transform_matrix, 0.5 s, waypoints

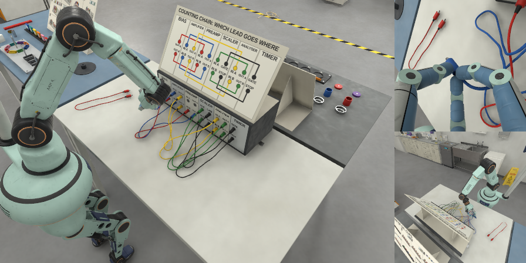R 414 -36 125, 20 70 -69, -11 -68 -72, 7, tips 0 -20 147, 8 -2 140, -8 -2 141. Base. Camera -142 -852 925, 52 46 -72, 66 -75 0
matrix: 0.975 -0.110 0.195 0.414 -0.217 -0.683 0.698 -0.036 0.056 -0.722 -0.689 0.125; gripper: 0.007; thumb: 0.000 -0.020 0.147; index: 0.008 -0.002 0.140; middle: -0.008 -0.002 0.141
base: 0.000 0.000 0.000

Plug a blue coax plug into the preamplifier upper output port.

matrix: 0.645 -0.474 0.600 0.452 -0.763 -0.451 0.463 -0.124 0.051 -0.756 -0.652 0.132; gripper: 0.009; thumb: 0.000 -0.019 0.147; index: -0.008 -0.003 0.131; middle: 0.008 -0.003 0.132
